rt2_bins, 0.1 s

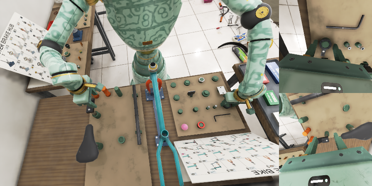R 494 -288 273, 0 0 -100, 100 1 0, 54. L 528 414 23, -1 0 -100, -17 -98 0, 52. Base. Camera 746 -36 787, -44 -7 -90, 10 99 -13

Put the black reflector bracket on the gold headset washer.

0 128 128 128 128 128 128 130 128 128 128 128 128 128 136 128 128 128
